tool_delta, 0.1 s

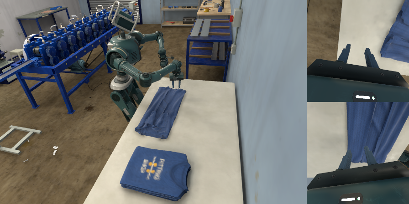R 131 864 1419, -1 100 8, -100 -1 1, 39. L 69 909 1776, 17 98 -6, -28 -1 -96, 43. Base. Camera 1817, -4 58 81, 100 7 0

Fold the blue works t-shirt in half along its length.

R500500500500500500500 L500500500 B505517500
